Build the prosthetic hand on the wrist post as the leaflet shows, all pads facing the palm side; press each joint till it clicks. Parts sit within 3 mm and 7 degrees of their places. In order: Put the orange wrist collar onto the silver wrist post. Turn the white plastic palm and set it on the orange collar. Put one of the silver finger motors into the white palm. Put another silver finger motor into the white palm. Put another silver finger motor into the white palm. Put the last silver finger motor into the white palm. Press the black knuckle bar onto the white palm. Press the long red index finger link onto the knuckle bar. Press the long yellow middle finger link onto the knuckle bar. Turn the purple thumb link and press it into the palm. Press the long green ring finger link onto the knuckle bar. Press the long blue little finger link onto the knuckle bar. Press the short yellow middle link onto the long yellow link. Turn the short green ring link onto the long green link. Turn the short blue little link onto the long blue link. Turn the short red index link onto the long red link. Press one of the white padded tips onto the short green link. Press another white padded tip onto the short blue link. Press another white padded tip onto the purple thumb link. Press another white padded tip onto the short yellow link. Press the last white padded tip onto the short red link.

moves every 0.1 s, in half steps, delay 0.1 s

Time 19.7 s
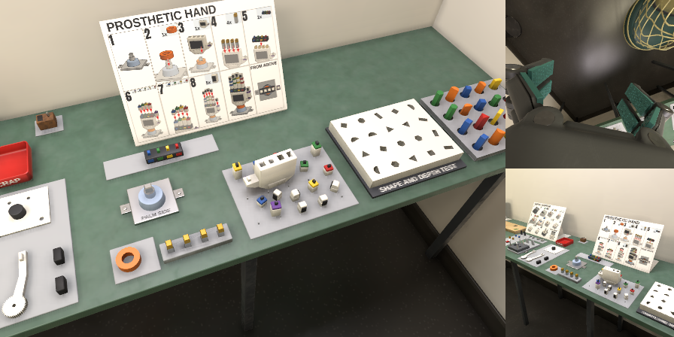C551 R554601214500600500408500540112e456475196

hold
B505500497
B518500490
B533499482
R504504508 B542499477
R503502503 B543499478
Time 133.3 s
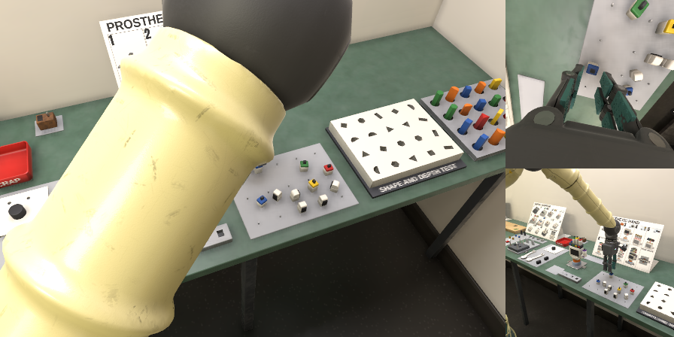C551 R508671394500600500537500407031e505533304

R501498498
hold
R498502499
R498510499
R500520500
R500528500500502500500
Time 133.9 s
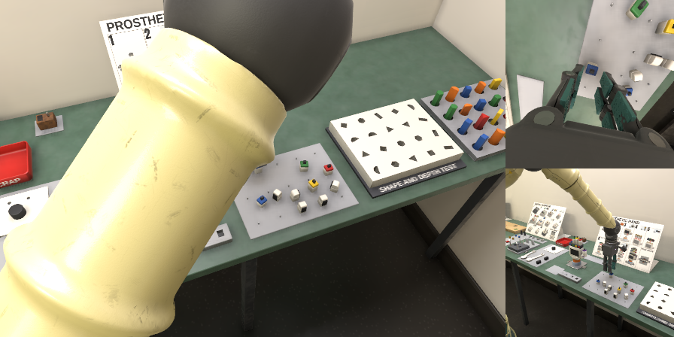C551 R508672394500600500537500407031e505534305

R500528500
R498524499
R498516499
R498510499
hold
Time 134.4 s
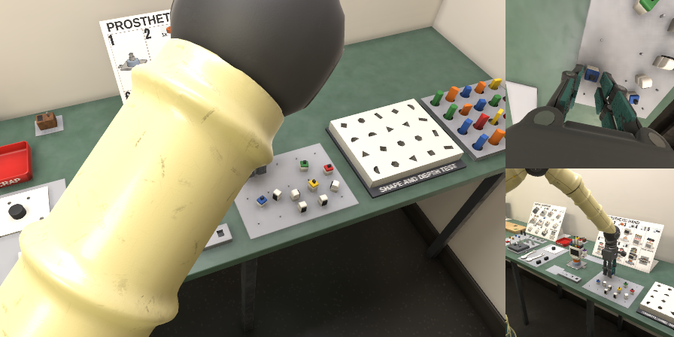C551 R508679394500600500536500407031e505538307

R497502501
R497500501500500500481
hold
R501498498
R498498499
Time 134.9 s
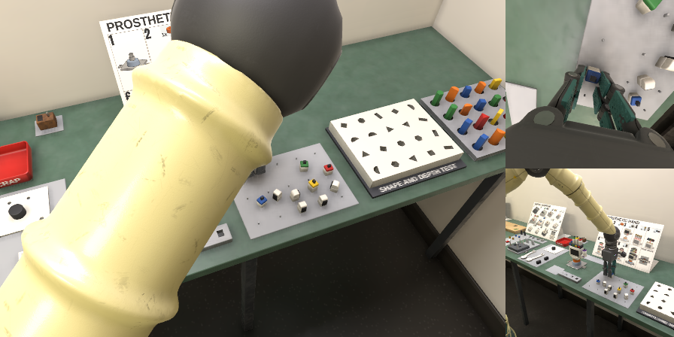C551 R508680394500600500536500407020e505538307

R498498499
R501498498
R501498498
hold
hold
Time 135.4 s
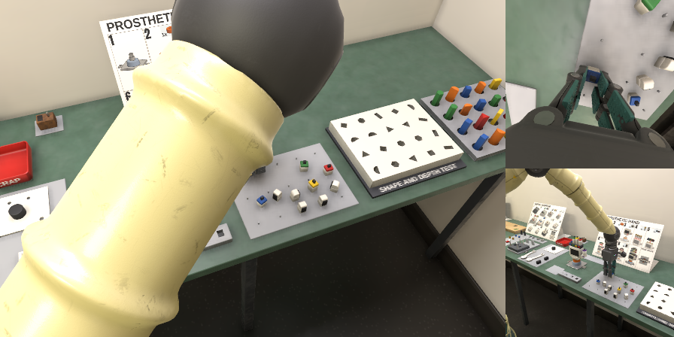C551 R508679394500600500536500407020e505538307

hold
hold
hold
R497498501
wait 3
R498486499
R498466499
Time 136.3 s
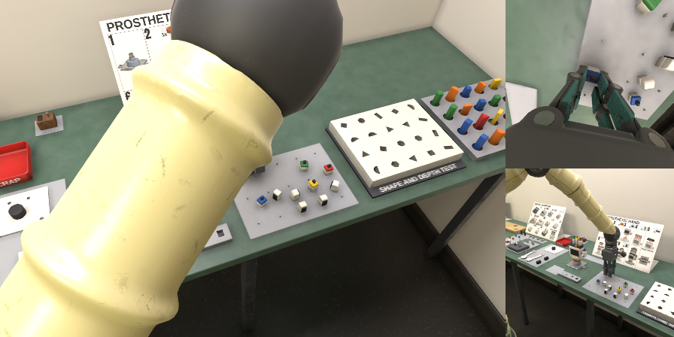C551 R508679394500600500536500407020e505537307

R498436499
R496410499
R496396499
R494390498
R487390495
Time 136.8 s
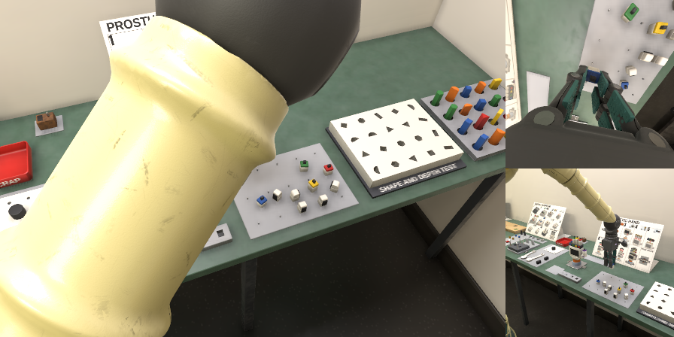C551 R507658394500600501536501407020e505525297

R476392489
R461400484e469440461
R444408480e462440463
R427422473e461442467
R415436469e458446468
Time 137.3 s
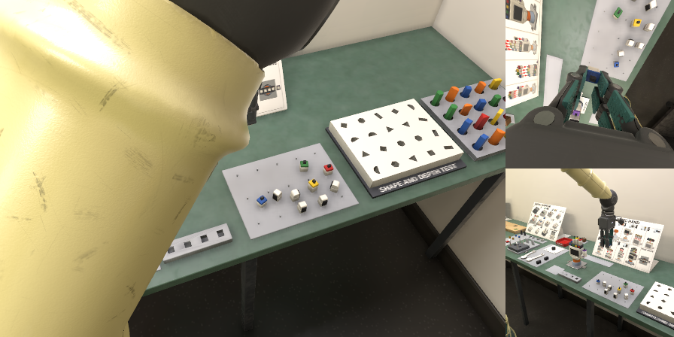C551 R497632390500600501536501407020e497509286

R407456464e456452474
R399470461e453458477
R397478461e452462480
R397484461e450466484
R397492461e449470488
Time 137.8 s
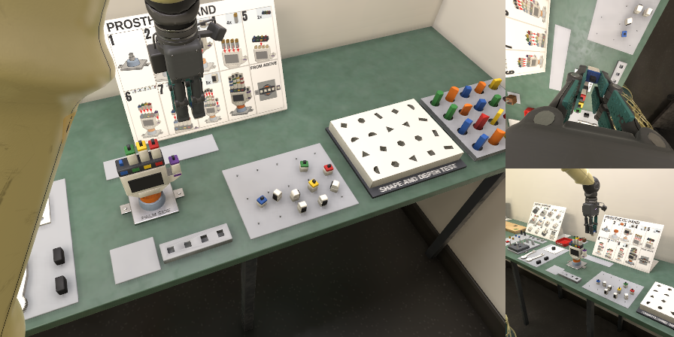C551 R472622380500600500536500407020e484497280

R397502461e448474492
R397516462e447480500
R402528465500500500500e447488511
R423548472
R445562480
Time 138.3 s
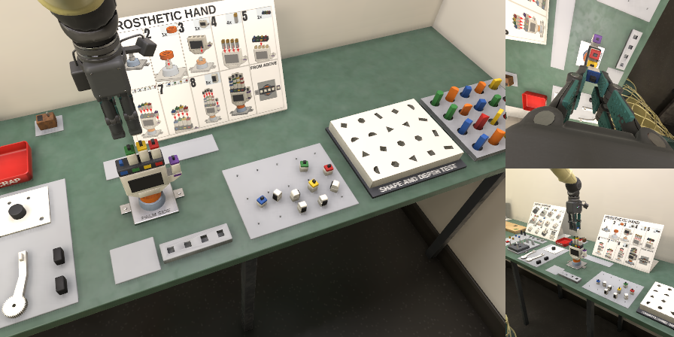C551 R445626370501600500536500407020e469492281

R470558489
R487544495
R495526496
R499516497
hold
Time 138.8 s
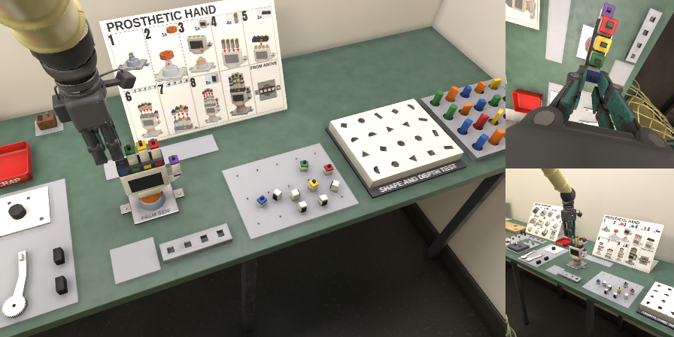C551 R439638368500600500536500407020e466495287

R499502502
hold
hold
R501498498
hold
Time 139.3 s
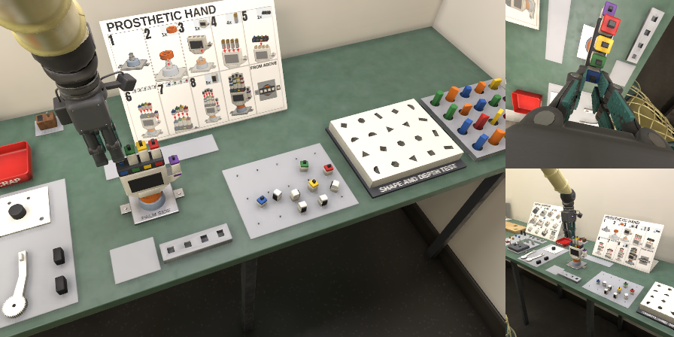C551 R439638368500600500536500407020e466495287

hold
R500500500
hold
hold
R500500500
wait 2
R500504500
R501508498
R499510497
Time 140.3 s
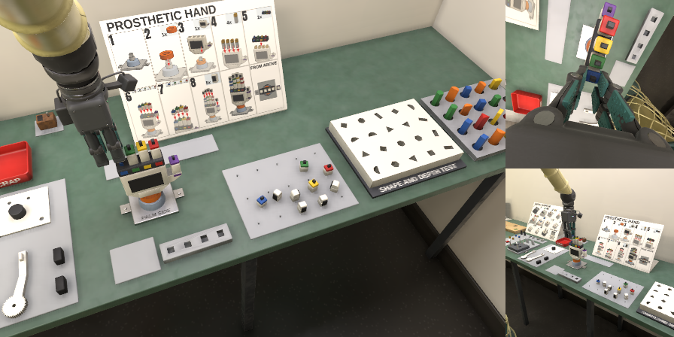C551 R439639368500600500536500407020e466496288

R498508499
R500508500
R500508500
R500506500
hold
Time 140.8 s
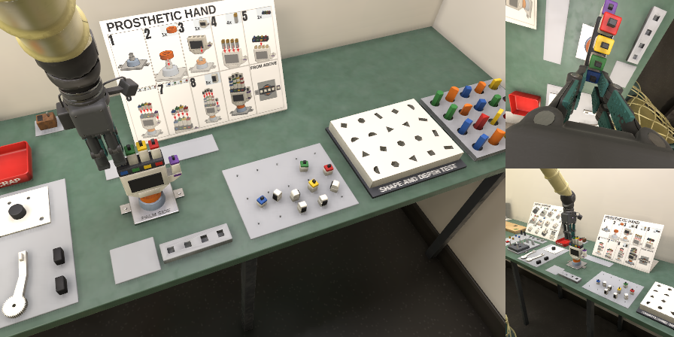C551 R439641368500600500536500407020e466497289

hold
R500500500
hold
R500506500
R500510500
R500512500
R500510500
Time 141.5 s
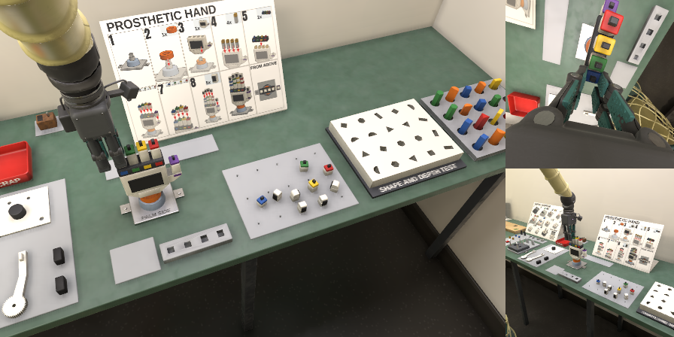C551 R439643368500600500536500407020e466497290

R502510501
hold
hold
R502508501500500500515
R502504501500500500511
hold
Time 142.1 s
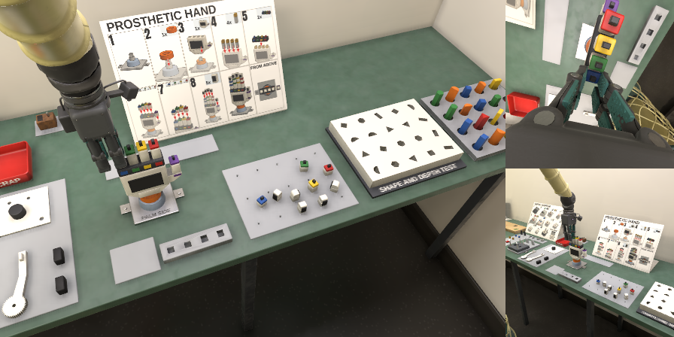C551 R439643368500600500536500407027e466497290

R498496499
R496484499
R498468499
R504440501500500500506
R513420500500500500514
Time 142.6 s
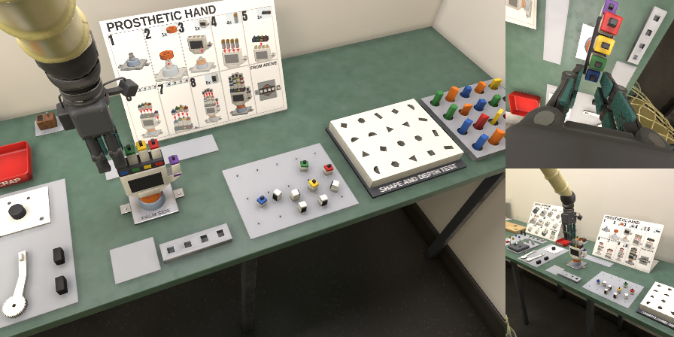C551 R439639368500600500536500407031e467495286

R532414501
R552426504498500499497
R575458510
R593490513
R600522511500498500500e553522500
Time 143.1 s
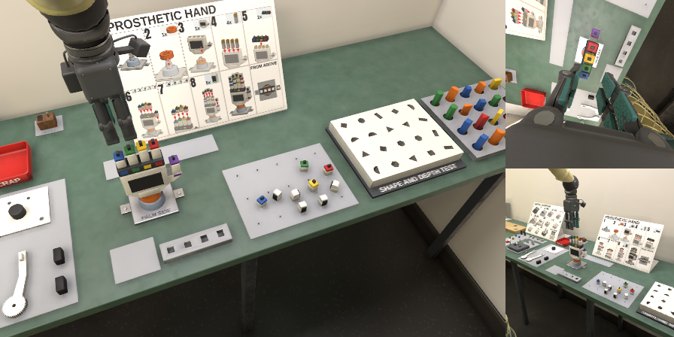C551 R453621370500600500536500407031e479492276

R598538512500494500500
R594550511500494500500
R595554509501494498500
R595556509501494498500
R592554510501492498500
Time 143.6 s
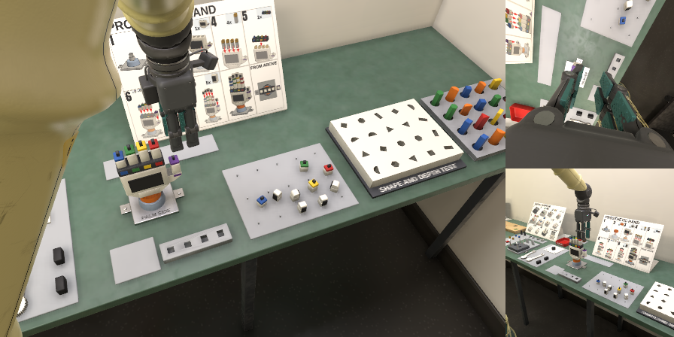C551 R479633372500600500541500409031e494502279

R592556510501492498500
R591554512500492500500
R592556510500494500500
R592554510501494498500
R590554511501492498500
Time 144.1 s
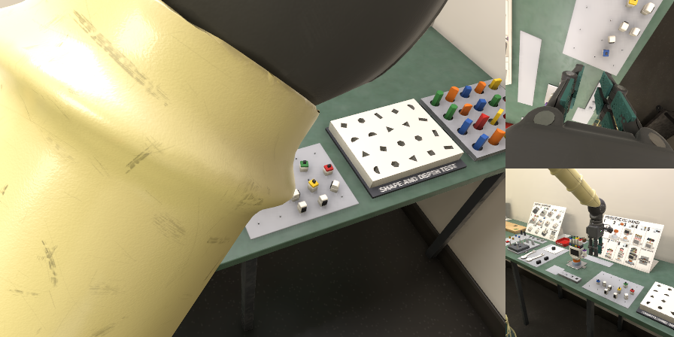C551 R505648375499600499547500412031e510515283

R590554511503492499500
R592556510503494499500
R590554509501494498500
R581550510
R569546510500498500500
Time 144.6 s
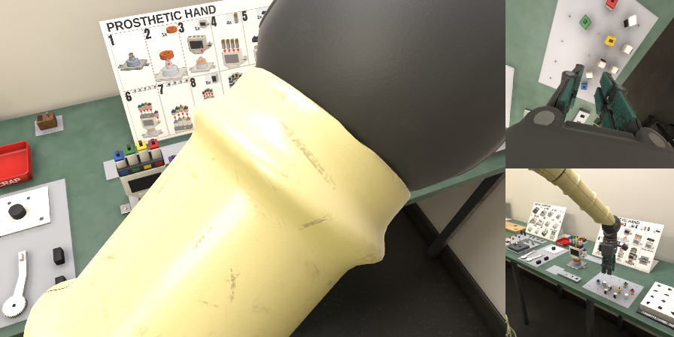C551 R529663378500600499552500415031e522531285

R550536508502498501500
R533524503
R516514502
R508508503
R502504501501500498500
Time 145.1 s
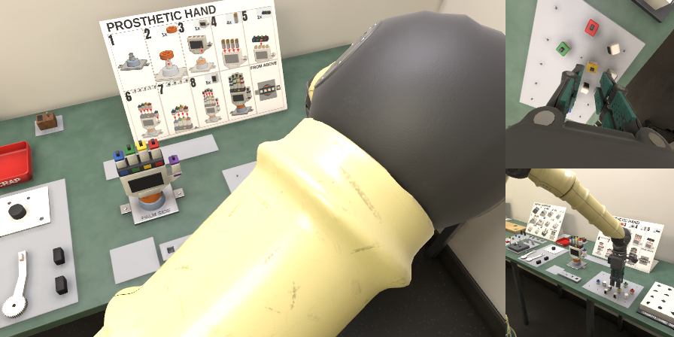C551 R540671380499600500553500415031e527538287

hold
hold
R496498501
hold
R494496500
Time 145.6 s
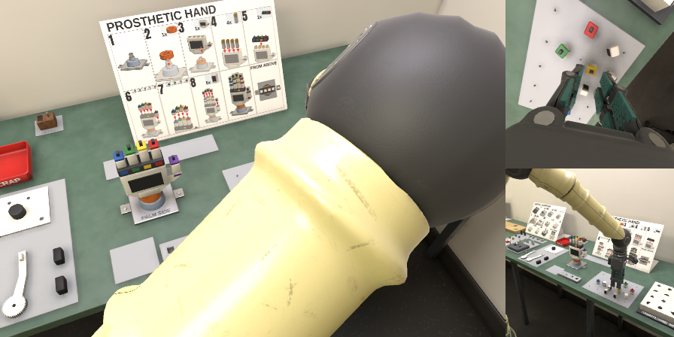C551 R540671380500600500553500415031e526538287

hold
hold
hold
R498506499
R498514499
R498524499
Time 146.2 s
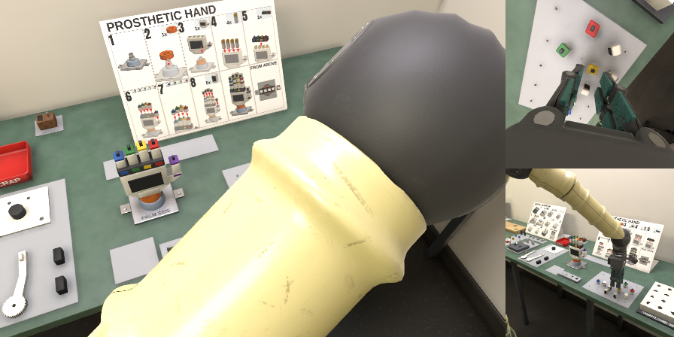C551 R540673380500600500553500415031e526538288

R498528499
R498526499
R498520499
R498514499
R500508500
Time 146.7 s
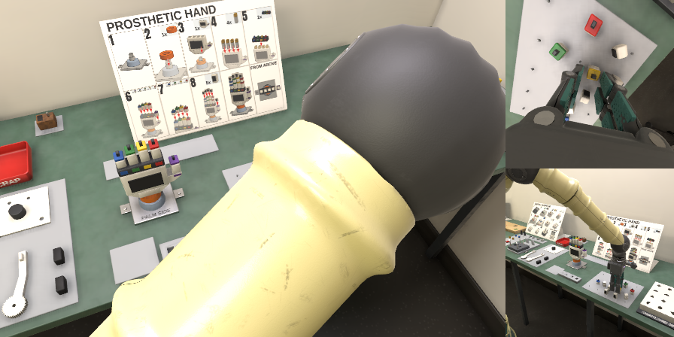C551 R540679380500600500553500415031e526542290

hold
hold
R496498499500500500479
hold
hold
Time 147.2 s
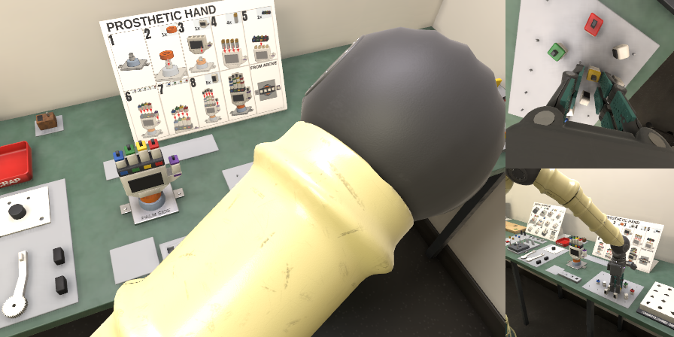C551 R540680380500600500553500415018e527542290

R501498498
hold
R500498500
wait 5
R501500498
hold
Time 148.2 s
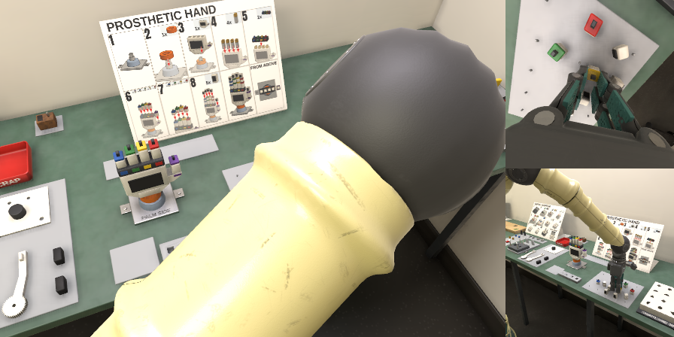C551 R540680380500600500553500415018e527542290

hold
hold
R496484499
R492466499
R477440498
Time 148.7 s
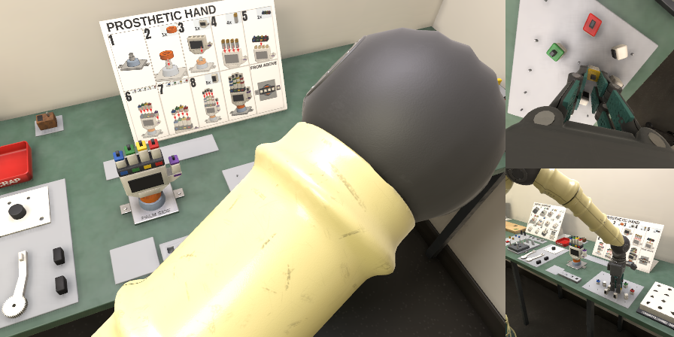C551 R540678379500600500553500415018e526540289

R459424496
R438416495
R422422493498502499500
R412430491498506499500
R407438492500508500500
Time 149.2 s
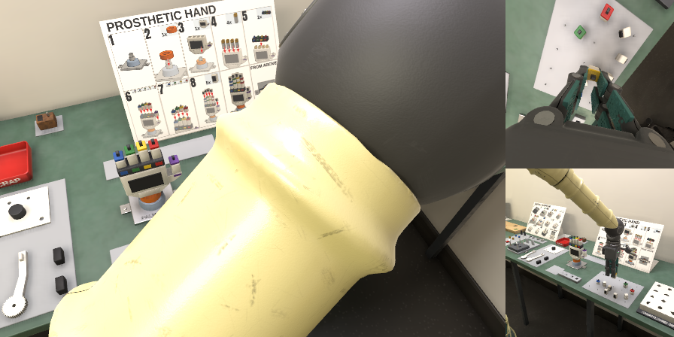C551 R525659378500600500552500415018e517524284

R403442492500508500500
R399446491497508501500
R399448491497508501500
R399450491499506502500
R398448493499506502500
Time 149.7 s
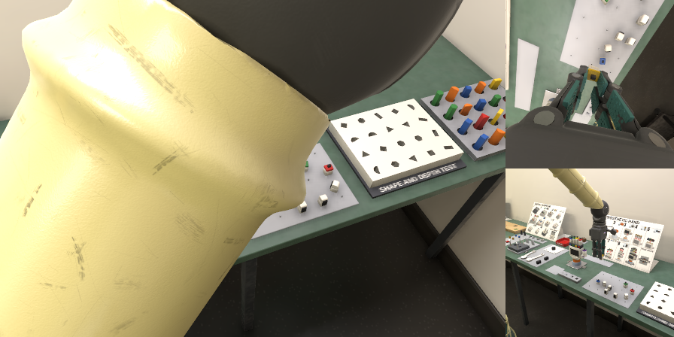C551 R499644376501600500546500411018e503509282

R398450493500508500500
R399450491500508500500
R399450491500508500500
R399454491499508502500
R399458491499506502500
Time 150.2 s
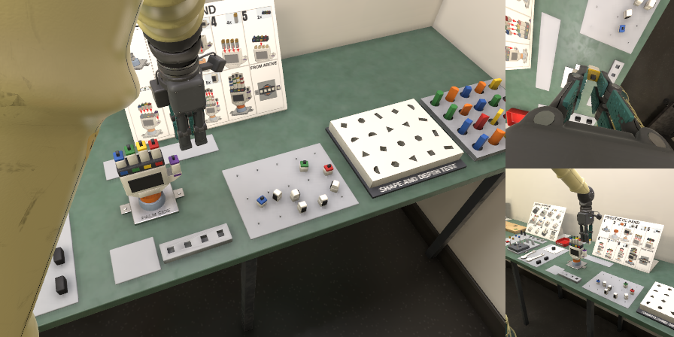C551 R472631374501600501539500408018e486498280

R403470491497504501500
R414482492499504502500
R437500496
R463516497
R481520500
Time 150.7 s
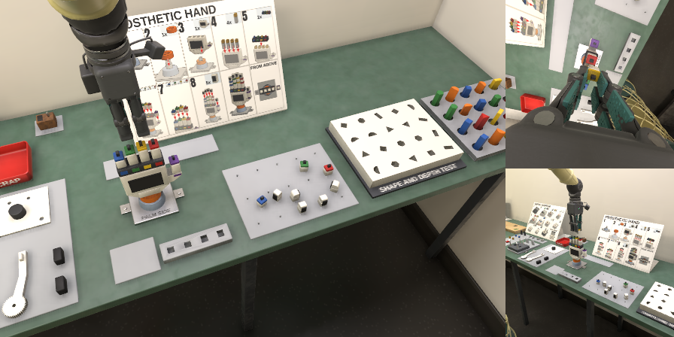C551 R451626372500600500536500407018e474494281

R494514500500500500500
R498506499
hold
hold
hold
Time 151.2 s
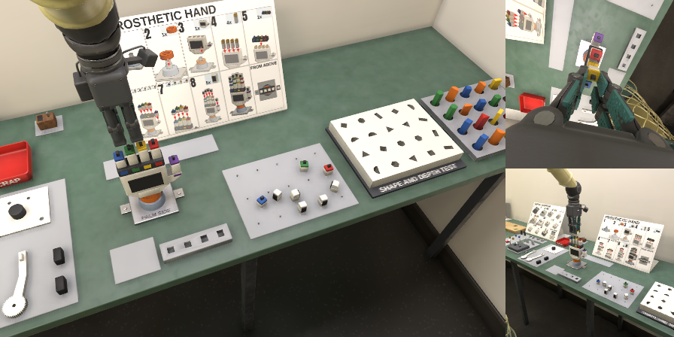C551 R449629372500600500536500407018e474494282

hold
R502502501
R502506501
R500510500
R498510499
R499508497
R501508498
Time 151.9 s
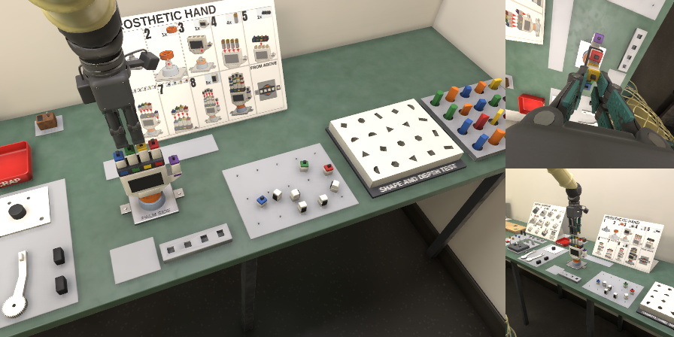C551 R449631372500600500536500407018e474495283

R500506500
hold
hold
hold
R500504500
R500510500
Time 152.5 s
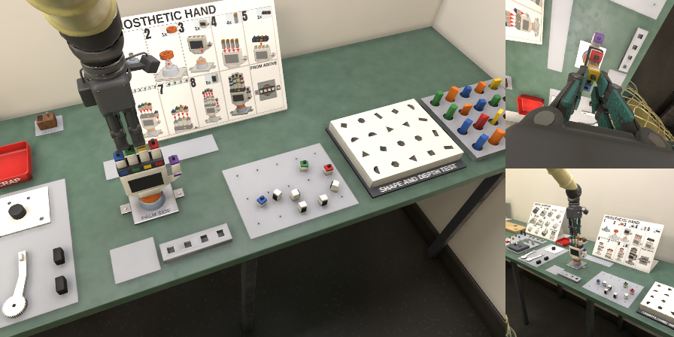C551 R450632372500600500536500407018e474496284

R500512500
R500510500
R500510500
hold
hold
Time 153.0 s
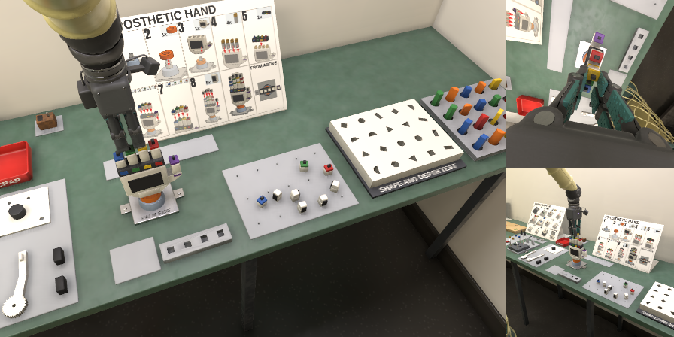C551 R449633372500600500536500407018e473496284

R500506500500500500514
R500504500500500500510
R497502501
R498494499
R498484499
R504472501
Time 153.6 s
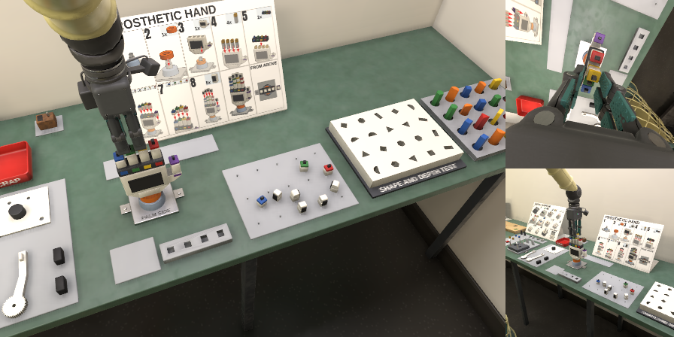C551 R449633372500600500536500407028e473495284

R518456504
R535446510
R560464517500502500500
R580496525500508500500
R597526533500528500500
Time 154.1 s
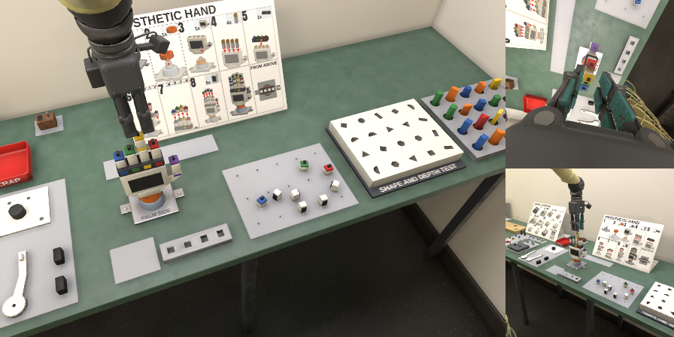C551 R459623375500600501535501406028e481495279

R602546535500548500503
R599556532500566500500
R600558530500580500500
R602560531501586498500
R600562530501586498500
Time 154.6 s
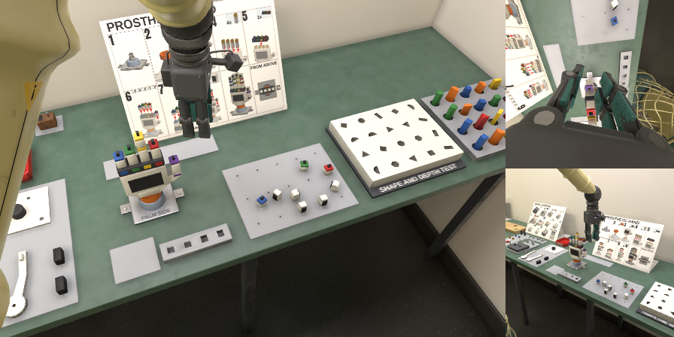C551 R486636384499600500481500402031e483504291

R597564531501584498500
R597562531501584498500
R599562532501586498500e490556562
R599562532501586498500
R595564532501582498500
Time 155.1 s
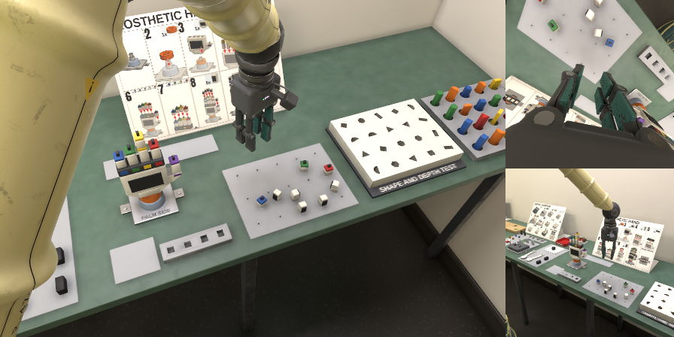C551 R513653392499600499417499445031e482519307

R593564532501574498500
R583556528501556496500
R568548523503534497500
R546536514503518499500
R529524508
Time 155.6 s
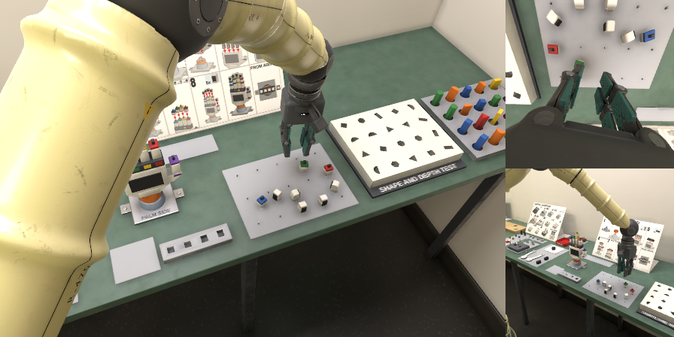C551 R536668399500600500400500493031e488537317

R517516506
R510510502
R504504501
hold
R498498499
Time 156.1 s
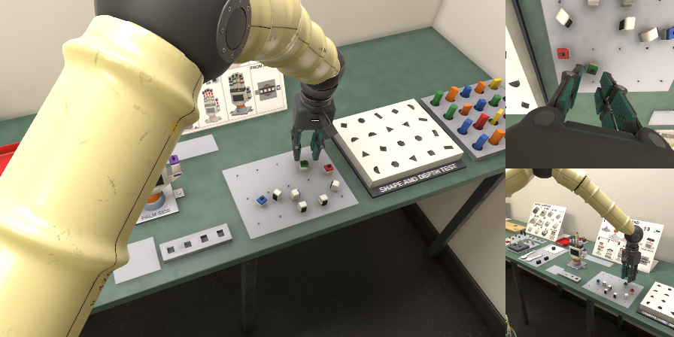C551 R539672400500600500400500494031e490540318

hold
hold
R498506499
R496514501
R497524501
R500528500
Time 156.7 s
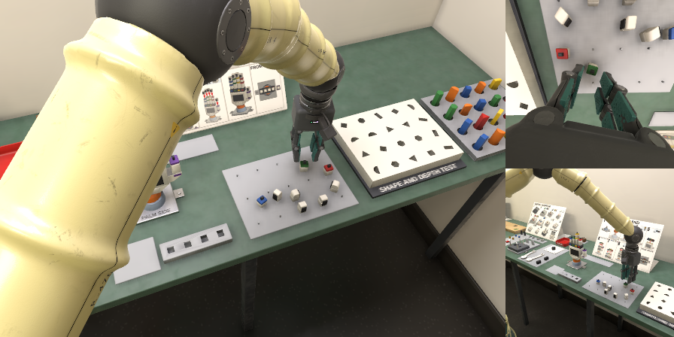C551 R539674400500600500400500494031e490542319

R501528498
R498522499
R498514499
R498506499
R498502499
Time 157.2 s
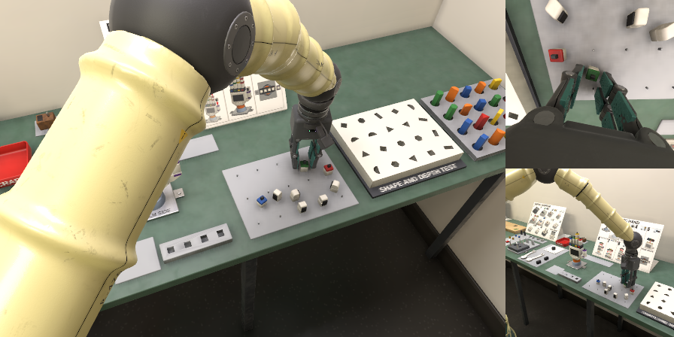C551 R539680400500600500400500494031e491545320

R498500499500502500479
R501500498
R501498498
hold
hold
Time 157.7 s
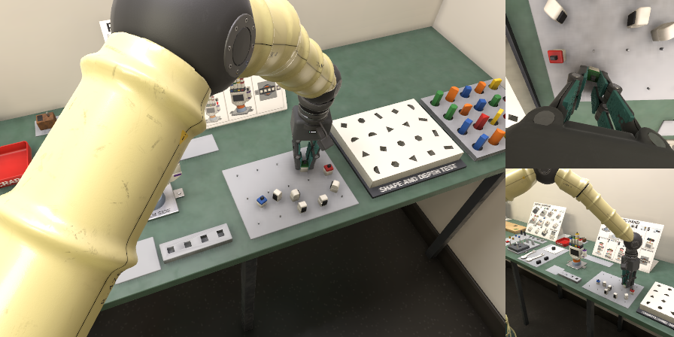C551 R539680400500600500400500495018e491545320

hold
R492486497
R481470493500498500500
R456450486500494500500
R432434477500486500500
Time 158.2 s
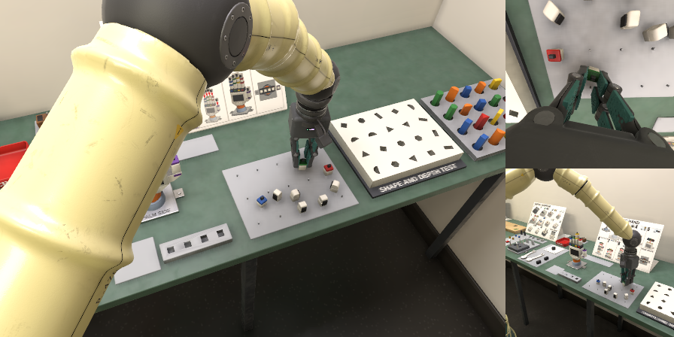C551 R535675399500600501400500493018e488539318

R412426472498470499500
R402426466498456499500
R398426465498444499500
R397426467497436501500
R397426467497432501500e475428446
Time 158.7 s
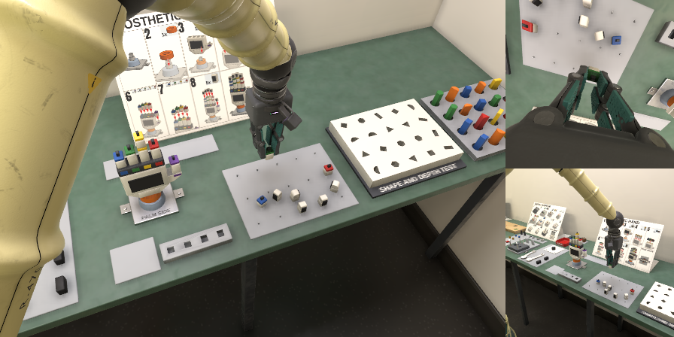C551 R510656390500600501412501453018e479517306

R397428467499430502500e476432444
R395428468499430502500e481438442
R395426468497432501500e488446440
R396426469498432499500
R399428468498432499500
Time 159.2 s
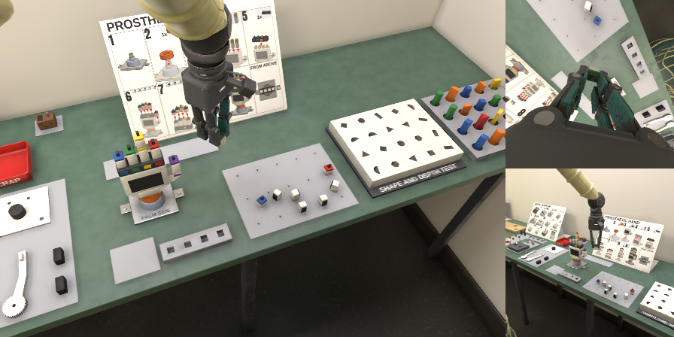C551 R482636382501600501457501410018e473500290

R397428467497432501500
R397428467497432501500
R399430468499434502500
R403436469499438502500
R416458474499452502500
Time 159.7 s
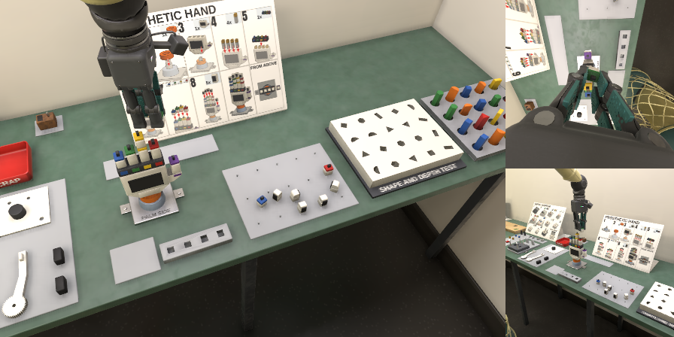C551 R455618373501600501517501401018e472490276

R431492479497466501500
R454532487497478501500
R474560495499486502500
R490560498499492502500
R496546499
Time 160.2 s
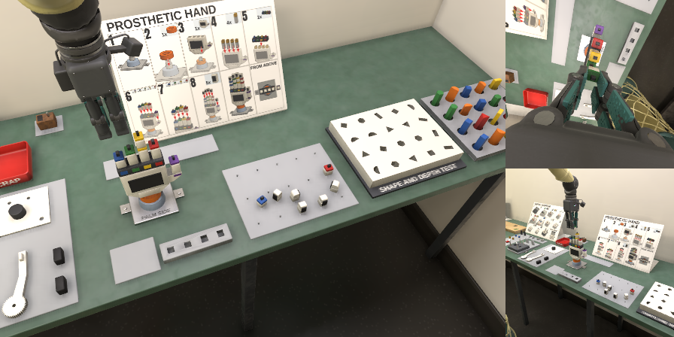C551 R444625370500600500536500407018e471492280

R496528499
R496518499
hold
hold
hold
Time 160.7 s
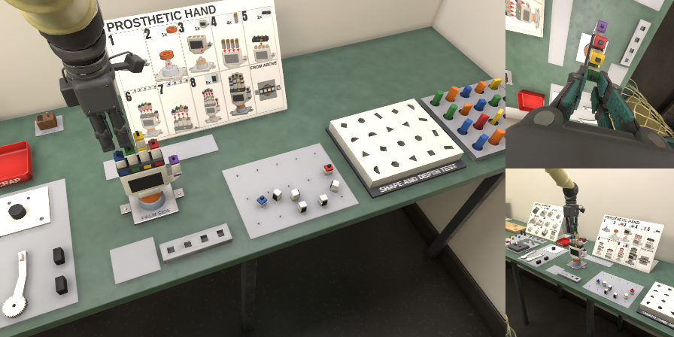C551 R444630370500600500536500407018e471494283

R500498500
hold
R502500501
hold
hold
R498502499
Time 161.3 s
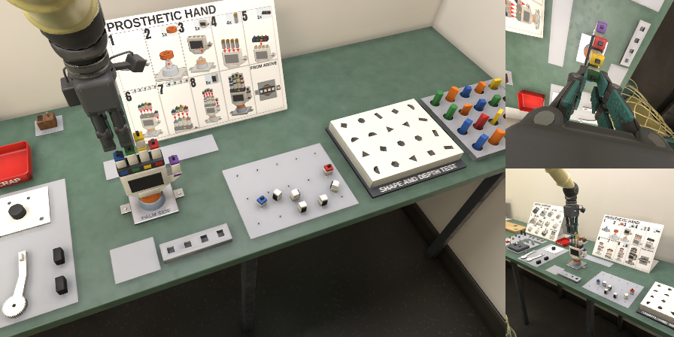C551 R444630370500600500536500407018e471494283

R498506499
R500510500
R500510500
R500508500
R498508499
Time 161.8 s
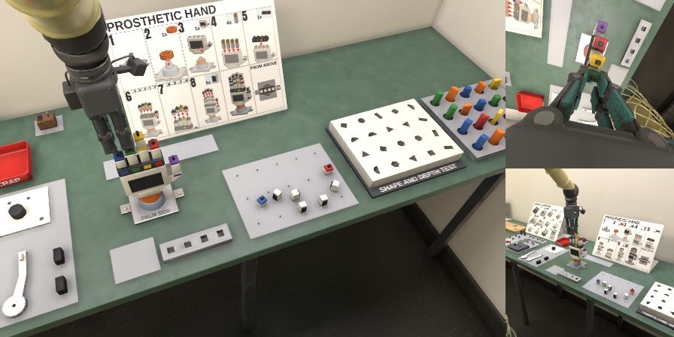C551 R444632370500600500536500407018e471495284

hold
hold
R500500500
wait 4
R500500500
hold
hold
R500506500
